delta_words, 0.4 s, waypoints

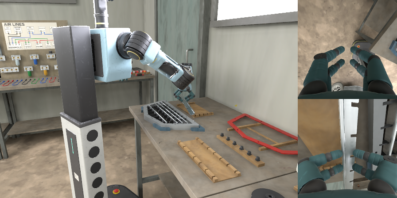R 218 420 1305, -4 100 5, -100 -3 -9, 19, tips 19 -17 107, 19 18 109, -19 18 109, -19 -17 107. L -194 303 1521, 0 100 0, 70 0 -72, 12, tips 18 14 131, 19 -14 131, -19 -14 131, -19 14 131. Base. Camera 467, -1 29 96, 100 2 0

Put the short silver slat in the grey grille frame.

R left 3 up 43 near 2 ccw 3 close 15t500503499i500491494m500493495r500504499 L open 1t500500500i500500500m500500500r500500500 B500500500
